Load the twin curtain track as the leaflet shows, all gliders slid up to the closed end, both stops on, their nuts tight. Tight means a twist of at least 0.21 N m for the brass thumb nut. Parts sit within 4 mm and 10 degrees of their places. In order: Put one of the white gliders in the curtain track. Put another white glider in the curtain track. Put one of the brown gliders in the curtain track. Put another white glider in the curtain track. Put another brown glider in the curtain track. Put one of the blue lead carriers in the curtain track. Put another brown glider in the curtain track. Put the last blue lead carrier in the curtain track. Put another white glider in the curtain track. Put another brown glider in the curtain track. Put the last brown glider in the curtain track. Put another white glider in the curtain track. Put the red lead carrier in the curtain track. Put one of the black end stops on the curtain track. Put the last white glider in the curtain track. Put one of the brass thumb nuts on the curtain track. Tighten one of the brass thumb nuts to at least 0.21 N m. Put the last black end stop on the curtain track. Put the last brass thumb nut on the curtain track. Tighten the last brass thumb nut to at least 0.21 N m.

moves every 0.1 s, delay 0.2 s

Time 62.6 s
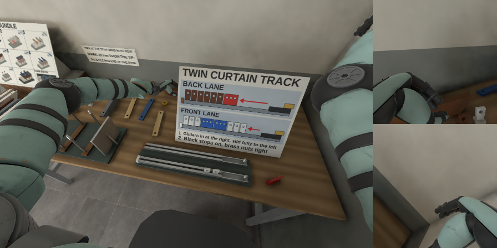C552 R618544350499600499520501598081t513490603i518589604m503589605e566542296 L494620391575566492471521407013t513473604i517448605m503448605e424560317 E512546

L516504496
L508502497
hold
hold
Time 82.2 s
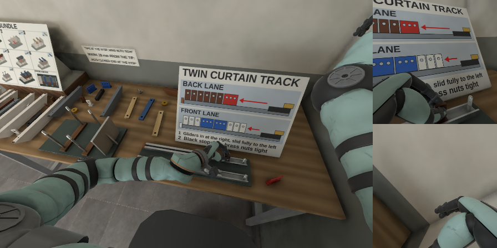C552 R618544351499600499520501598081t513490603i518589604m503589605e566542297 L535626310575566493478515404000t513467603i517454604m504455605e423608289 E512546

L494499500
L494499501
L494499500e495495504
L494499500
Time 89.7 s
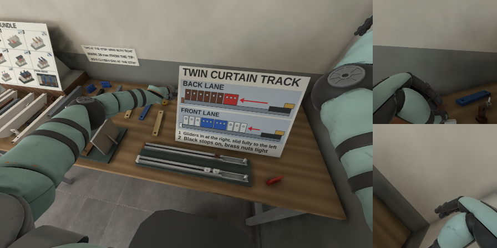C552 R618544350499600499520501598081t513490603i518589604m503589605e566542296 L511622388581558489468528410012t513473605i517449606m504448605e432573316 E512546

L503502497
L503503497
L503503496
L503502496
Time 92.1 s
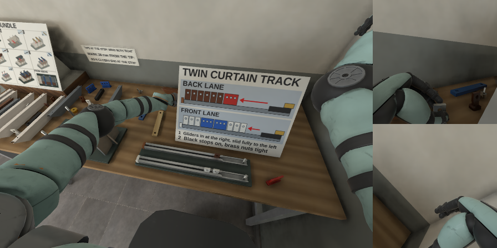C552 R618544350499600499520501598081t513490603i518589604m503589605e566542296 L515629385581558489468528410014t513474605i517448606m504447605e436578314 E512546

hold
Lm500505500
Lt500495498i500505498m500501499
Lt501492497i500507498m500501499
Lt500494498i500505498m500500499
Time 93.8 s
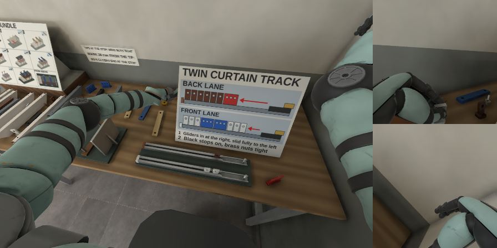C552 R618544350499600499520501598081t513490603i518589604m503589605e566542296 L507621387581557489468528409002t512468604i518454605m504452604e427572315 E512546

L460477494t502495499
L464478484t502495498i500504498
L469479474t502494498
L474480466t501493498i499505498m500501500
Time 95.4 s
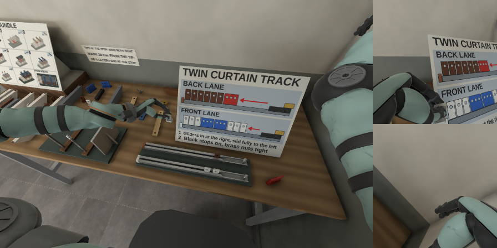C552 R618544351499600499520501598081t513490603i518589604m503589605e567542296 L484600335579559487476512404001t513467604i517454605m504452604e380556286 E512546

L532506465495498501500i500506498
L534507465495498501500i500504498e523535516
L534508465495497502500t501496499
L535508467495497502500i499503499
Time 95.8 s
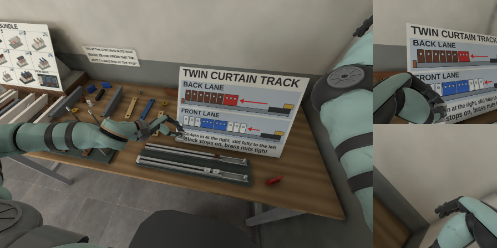C552 R618544351499600499520501598081t513490603i518589604m503589605e567542297 L498604317579560485480501402001t513467604i518454605m504453605e387572291 E512546

L536508469495498502500
L539510473496498502500e547539512
L542512479497498501500t501497499
L541513483497498501500
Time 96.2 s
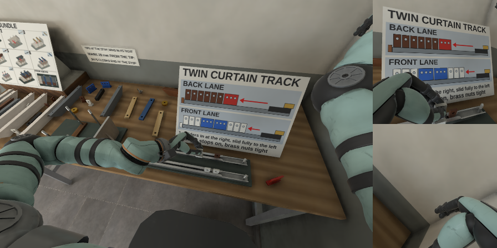C552 R618544351499600499520501598081t513490603i518589604m503589605e566542296 L511607304578560484484494401001t513467604i518454605m504453605e399586295 E512546

L538514486497498501500e545524501
L528517490498499501500t501495499i500504499
L517521494t501496499
L509519497
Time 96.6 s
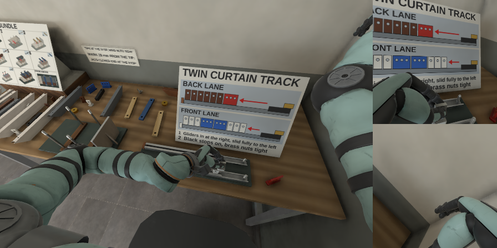C552 R618544351499600499520501598081t513490603i518589604m503589605e566542297 L529614297577561483487489401001t513467604i517454605m504453605e421601296 E512546

L505513498t500497499i500503499
L502507499t500498500i500502499m500499500
Lt500499500
hold
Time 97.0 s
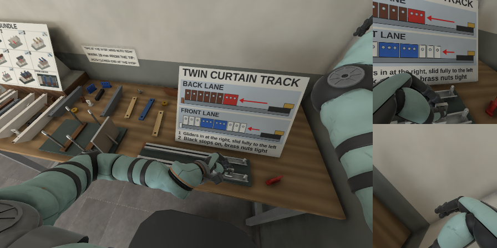C552 R618544351499600499520501598081t513490603i518589604m503589605e566542297 L535622295577561483487488402001t513467604i518454606m504453605e426606293 E512546

hold
Li500501499
Lt500499499
Li500501500
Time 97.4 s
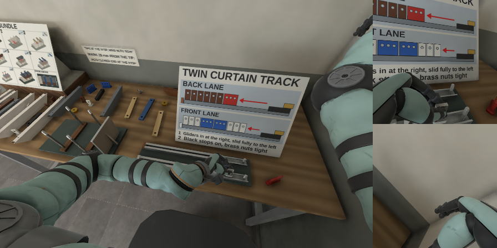C552 R618544351499600499520501598081t513490603i518589604m503589605e566542297 L535623295577561483487488402002t513468605i518454605m503452605e425605293 E512546

L499499500t500497499i500502500
Lt500496499i500503499m500501500
hold
hold
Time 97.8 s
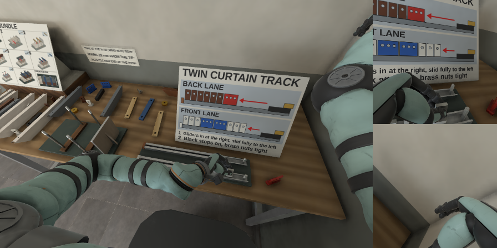C552 R618544351499600499520501598081t513490603i518589604m503589605e566542297 L535623296577561483487488402002t513468604i518454606m503452605e425605293 E512546

L500498499499499501500
L499498498497497502500t501496499i499503499
L498499497496497503500m500501499
L499500499496498502500
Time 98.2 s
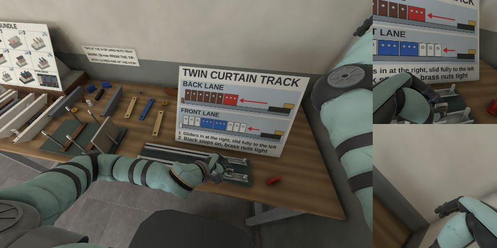C552 R618544351499600499520501598081t513490603i518589604m503589605e566542297 L535623296577562483488487402002t513467604i518454605m503452605e426605293 E512546

L500501500496499501500
L500501500
L500501500e500497503
hold
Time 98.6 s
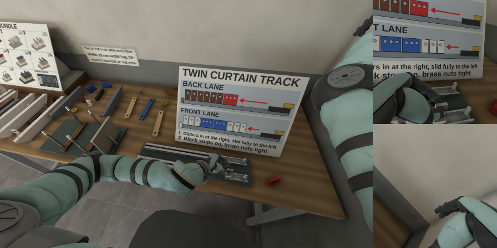C552 R618544351499600499520501598081t513490603i518589604m503589605e566542297 L534623296576563481492481402001t513467604i517454605m503452605e427606293 E512546

L499499500
L499499501
L500499501501500500500
L500500499504500499500
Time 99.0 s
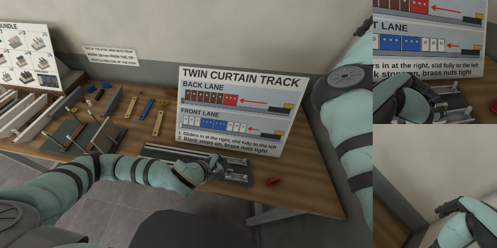C552 R618544351499600499520501598081t513490603i518589604m503589605e566542297 L534624296575563481492480402001t513467604i517454605m503452605e427606293 E512546

L499500497506500498500
L499501496508500498500t500496499m500501500
L499502495509500499500i500504499
L499501495509500498500
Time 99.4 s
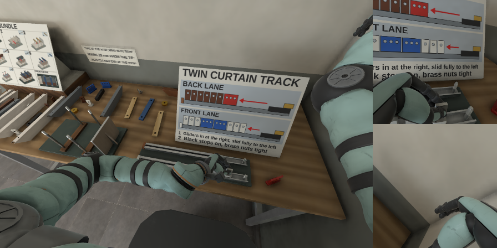C552 R618544351499600499520501598081t513490603i518589604m503589605e566542297 L534625296576563484491485401001t513467604i517454605m503452604e426607292 E512546

L499501495508500498500e498503497
Lt500497499i500502499
hold
Lt501498499
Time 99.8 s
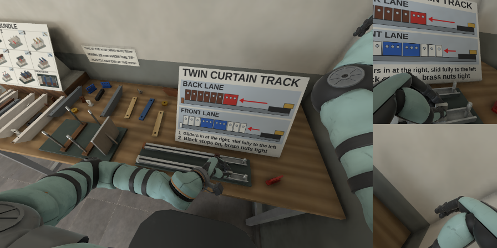C552 R618544351499600499520501598081t513490603i518589604m503589605e566542297 L534626295578562492491499400001t513467604i518455605m503452605e425609289 E512546

hold
Lt501497499
L498499499t500495498i500503499
L496499500t501493498i500504499m500502499
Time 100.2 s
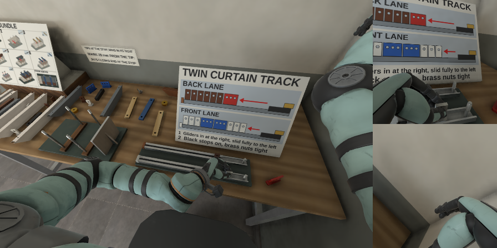C552 R618544351499600499520501598081t513490603i518589604m503589605e566542297 L534626295578562493491499400002t513468604i518454605m503452605e425609289 E512546

L495498500i500505499
L494498500
L494499500i499505498
L494499500t500495499i499504499
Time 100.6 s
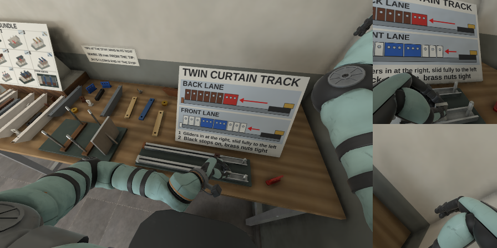C552 R618544351499600499520501598081t513490603i518589604m503589605e566542297 L533625295578562493491499400001t513467604i518454605m503452605e424608289 E512546

L494499500t500497499i499502499
L493499500m500501499
L493499500t500498499i500501499
L494498500t500498500
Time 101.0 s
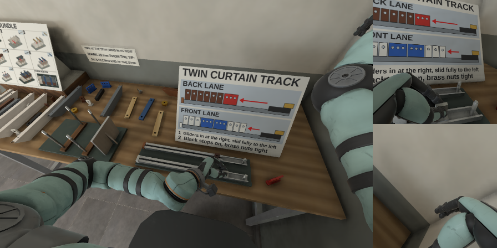C552 R618544351499600499520501598081t513490603i518589604m503589605e566542297 L530626295578562493491499400001t513467604i518455606m503452605e421608289 E512546

L494498500t500497499i500502499
L493499500t500495499i500504499
L493499500t500495498m500501500e494494503
L493499501
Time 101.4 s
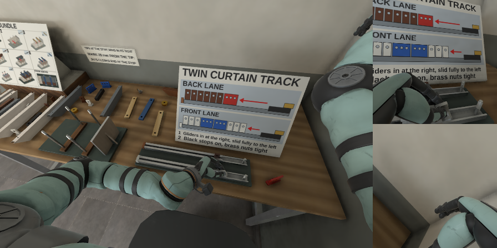C552 R618544351499600499520501598081t513490603i518589604m503589605e566542296 L528626296578562493491499400003t513468605i518454605m503452604e419607289 E512546

L493499501t500497499
L494499501
L494498500
L494498500t500502501i500497501m500501501
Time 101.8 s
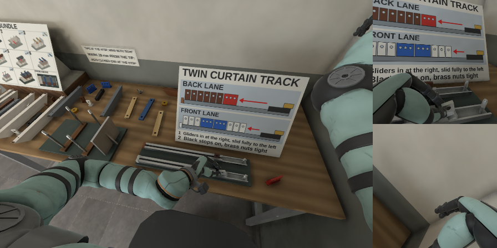C552 R618544351499600499520501598081t513490603i518589604m503589605e566542297 L525626296578562493491499400000t513466604i518455605m503453604e415605289 E512546

L500499499
Li500498500
Lt500501500
hold
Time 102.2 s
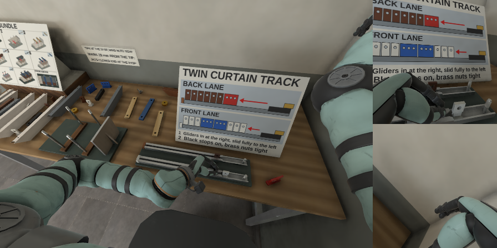C552 R618544351499600499520501598081t513490603i518589604m503589605e566542297 L524626297578562493491499400001t513467605i518454606m503453605e415605289 E512546

hold
Li500499500m500499500
Lt500506500i500494500m500494500
Li500493500m500493500
hold
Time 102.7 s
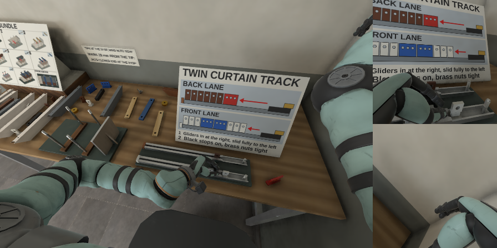C552 R618544351499600499520501598081t513490603i518589604m503589605e566542297 L524626297578562493491499400002t513468605i518453605m503453605e415605289 E512546

Lt500503500
hold
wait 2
L500498499
L502498499
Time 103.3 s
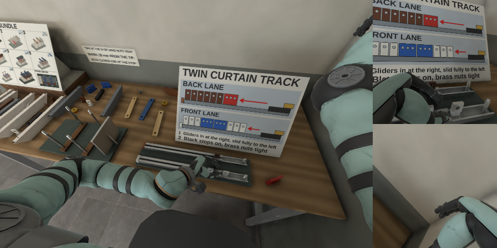C552 R618544351499600499520501598081t513490603i518589604m503589605e566542297 L524626297578562493491499400015t513474604i518447605m503447605e415605289 E512546

L503499499500501500500
L504499498500502500500
L505499498
L506498498501501500500
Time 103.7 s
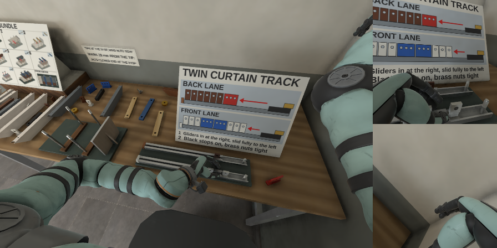C552 R618544351499600499520501598081t513490603i518589604m503589605e566542297 L525626297578562492490499400015t513474604i518447605m503447605e415605289 E512546

L506498499501502500500
L505499499
L505499498500502500500
L505499498
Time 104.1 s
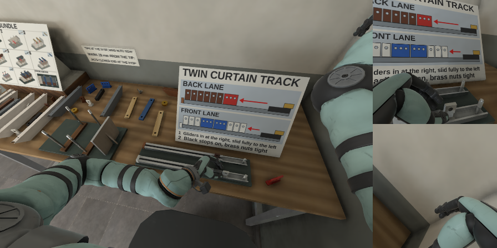C552 R618544351499600499520501598081t513490603i518589604m503589605e566542297 L528626296578562490488500401015t513474604i518447605m503447605e418605290 E512546

L505499498500501500500
L505498498500502499500e505497506
L505498498
L505499499500501500500
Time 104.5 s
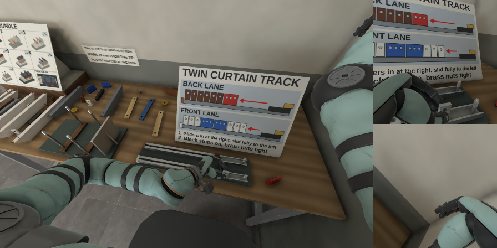C552 R618544351499600499520501598081t513490603i518589604m503589605e566542297 L530626295577562489485500401015t513474604i518447605m503447605e420605291 E512546

L503499499
L501499499
hold
hold
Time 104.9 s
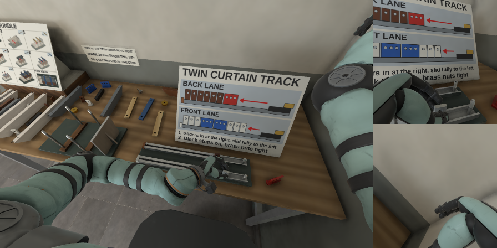C552 R618544351499600499520501598081t513490603i518589604m503589605e566542297 L532626295577562487484500401015t513474604i518447605m503447605e421605292 E512546

Lt500497500i500502500m500503500
Lt500494500i500504500m500505500
Li500504500m500505500
Lt500495500i500505500m500506500
Lt500495500i500505500m500506500
Lt500495500i500505500m500506500
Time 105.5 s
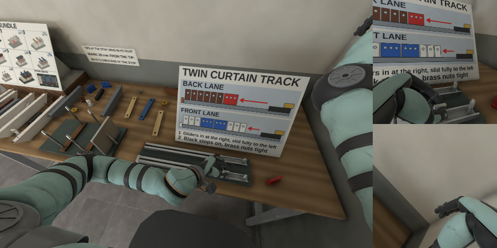C552 R618544351499600499520501598081t513490603i518589604m503589605e566542297 L532626295577562487484500401005t513469605i518451605m503452606e421605292 E512546

Lt500500499i500505500m500500499
Lt500495498i500502499m500503498
Lt501491497i499504498m500504498
Lt501488496i499504497m500505498
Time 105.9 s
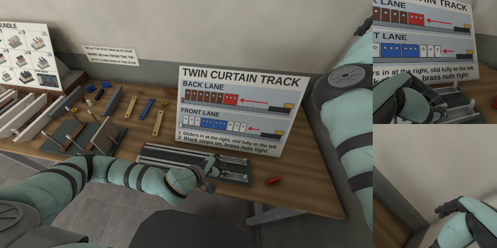C552 R618544351499600499520501598081t513490603i518589604m503589605e566542297 L532626295577562487484500401002t513469605i518455606m503454606e421605292 E512546

Li499505498
Lm501505498
L498499499i500506498
L497499499
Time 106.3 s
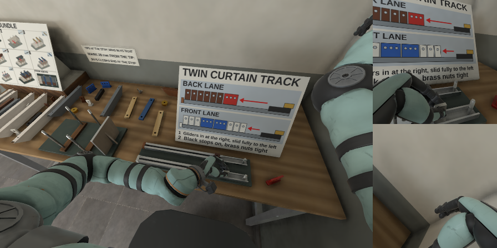C552 R618544351499600499520501598081t513490603i518589604m503589605e566542296 L532626295577562488484500401000t512467604i517454605m503454606e421605292 E512546

L496499500
L495499500
L494498500
L494498500
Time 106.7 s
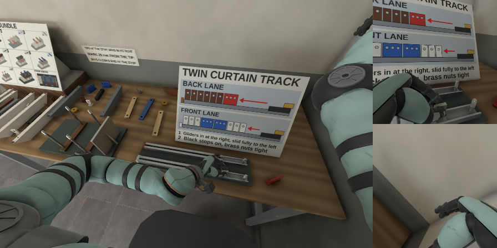C552 R618544351499600499520501598081t513490603i518589604m503589605e566542297 L531626296577562487484500401000t513467604i518454605m504454606e420605292 E512546

L494499500
L494499500
L494499500
L494499500
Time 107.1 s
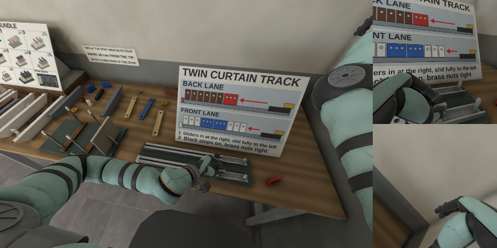C552 R618544351499600499520501598081t513490603i518589604m503589605e566542297 L528626296577562488484500401000t513467604i518454605m504454606e417603292 E512546

L494499500e494493503
L494499500
L494499500
L495499500
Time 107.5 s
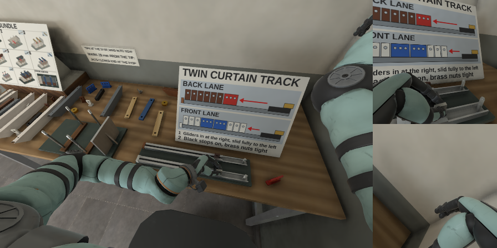C552 R618544351499600499520501598081t513490603i518589604m503589605e566542297 L526626297578562488484500401000t512467604i518454605m504454606e415602292 E512546

L497499500
hold
L499499499
hold
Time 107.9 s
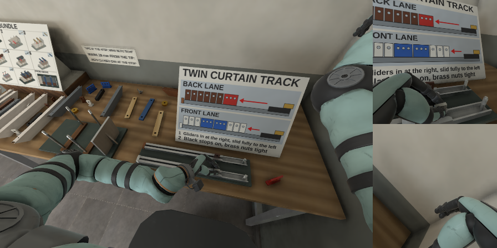C552 R618544351499600499520501598081t513490603i518589604m503589605e566542297 L524626297578562488484500401000t513467604i518454605m504454606e413601292 E512546

Lt502491497m500506497
Lt502492497m500505497
Lt501496499i500502499m500502499
Lt499500500i500499500m500499500
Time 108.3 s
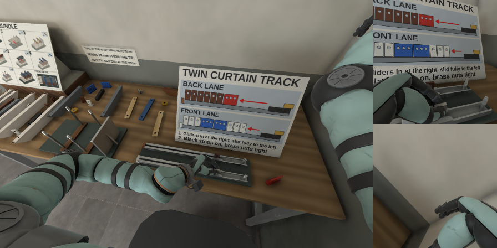C552 R618544351499600499520501598081t513490603i518589604m503589605e566542297 L524626297577562488484500401000t513467604i518454605m503454606e413601292 E512546

Lt500501500m500499500
Lt500501500i500498500m500498500
Lt500502500i500498500m500498500
Lt500504500i500496500m500496500
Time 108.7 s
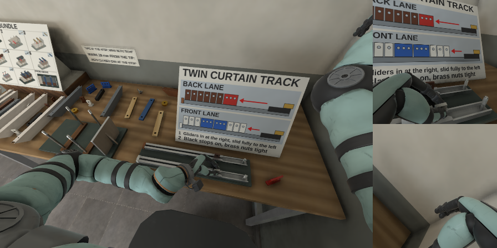C552 R618544351499600499520501598081t513490603i518589604m503589605e566542297 L524626297577562487484500401003t513468605i518453605m503453606e413601292 E512546

L500498499t500507500i500494500m500492500
Lm500494499
hold
hold
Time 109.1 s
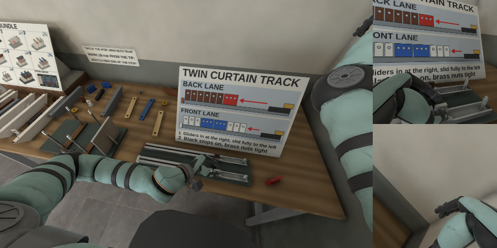C552 R618544351499600499520501598081t513490603i518589604m503589605e566542297 L524626297577562487484500401015t513474605i518447605m503446606e413601292 E512546

Li500499500
hold
L500496499
L500492499
L500486499
L499482500
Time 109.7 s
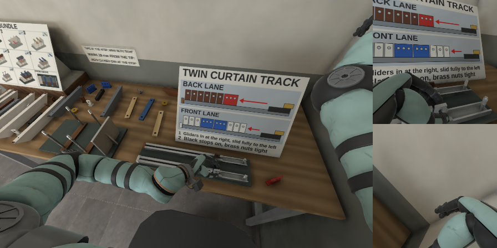C552 R618544351499600499520501598081t513490603i518589604m503589605e566542297 L524625297577562487484500401018t513476605i518445605m503445605e413601292 E512546

L499486500501501500500
L500494499
L500498499500500500500
hold
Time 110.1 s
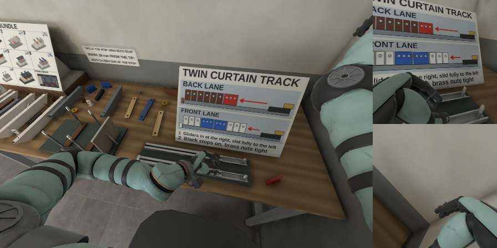C552 R618544351499600499520501598081t513490603i518589604m503589605e566542297 L524620297577562487483501401018t513476605i518445605m503445605e413600294 E512546

hold
R496498498 L495492506
R492498497 L488483516e486477513
R486498496 L482478525
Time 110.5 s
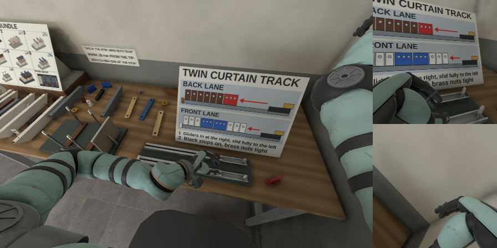C552 R618544351499600499520501598081t513490603i518589604m503589605e566542297 L524620297577562487484500401018t513476605i518445605m503445605e413600294 E512546

R481498495 L478477531
R479498494 L475477532
R479497494 L473477531e472456504
R479497494 L469480528
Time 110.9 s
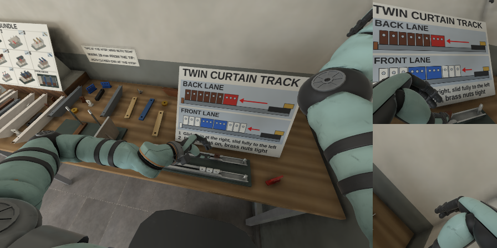C552 R610544349499600500520500598081t513490603i518589604m503589605e559544297 L514609311577562487483500401018t513476605i518445605m503445605e402583299 E512546

R479498494 L464483524499500500500
R480498494e486507499 L461484521
R480498494e491510499 L460485521499501500500
R480498494e493512499 L461486521
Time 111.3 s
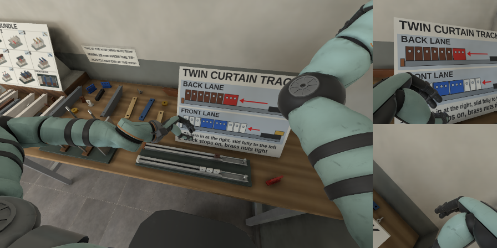C552 R602544348499600500520500598081t513490603i518589604m503589605e553545297 L501603322577562487483499401018t513476605i518445605m503445605e391568297 E512546

R481498494e493511499 L461486520499500500500
R481499494e493511499 L460489517
R481498494e494510499 L458492514499501500500
R484498495 L463495509
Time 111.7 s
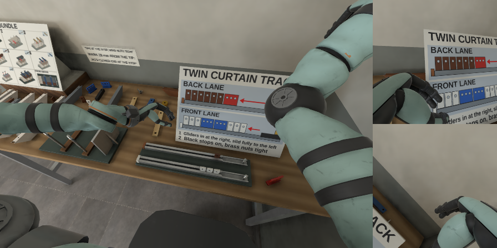C552 R593543346499600500520500598081t513490603i518589604m503589605e549550296 L483597331577562485483498402018t513476605i518445605m503445605e381550288 E512546

R489498496e497505499 L473496504
R491498497 L480498502499500500500
R493498497e499504499 L481498502
R492499496 L477498503
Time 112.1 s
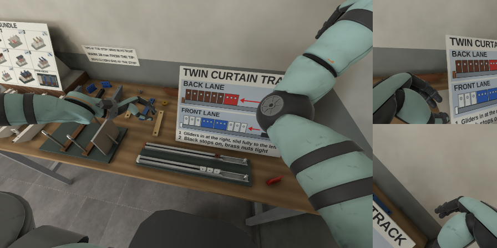C552 R586543344499600500520501598081t513490603i518589604m503589605e545553296 L468595335578561484482497402018t513476605i518445605m503445605e378533279 E512546

R487499495e495506498 L467498504e502481492
R483498495 L461498504
R485497495e495505499 L466499503499501500500e496497489
R490497496 L477499502498501500500
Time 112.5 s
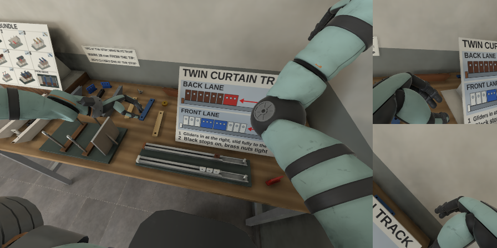C552 R581543343499600499520501598081t513490603i518589604m503589605e543555295 L456595337578561484482497402018t513476605i518445605m503445605e378525277 E512546

R497499498 L490499500
L499497499500500501500
hold
hold
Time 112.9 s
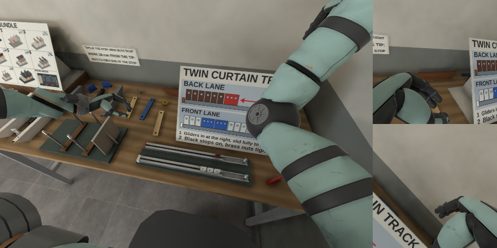C552 R578542343499600499520501598081t513490603i518589604m503589605e541556294 L448595338578560482481495402018t513476605i518445605m503445605e378524273 E512546

hold
hold
R500497497
R501497497 L502498498
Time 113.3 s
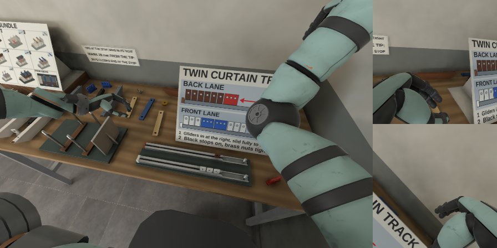C552 R577542343499600499520501598081t513490603i518589604m503589605e540556294 L447595338578561482481495402018t513476605i518445605m503445605e377524273 E512546

hold
L501498498
R501498498
hold
B500502497
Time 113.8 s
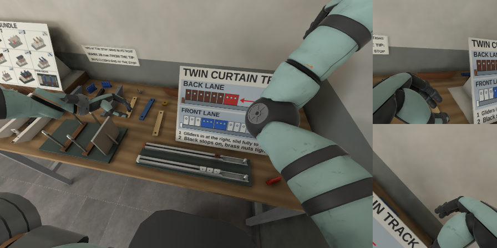C552 R577542342499600499520501598081t513490603i518589604m503589605e540555294 L448595338578561482481495402018t513476605i518445605m503445605e377524272 E512546

B500507487
B499516472
B499524458
B500531446
